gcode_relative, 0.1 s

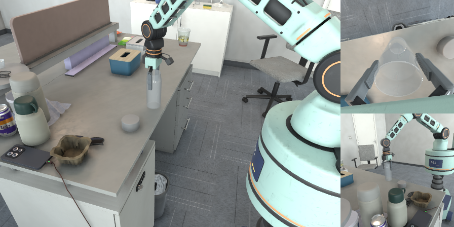R 605 -302 118, 0 0 -100, 0 100 0, 80. Camera 295 615 613, 20 -80 -56, -96 -27 5

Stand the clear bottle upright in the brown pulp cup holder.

G91 G1 X0.4 Y-0.2 Z0.4 A0.0 B0.0 C0.0 S56.0
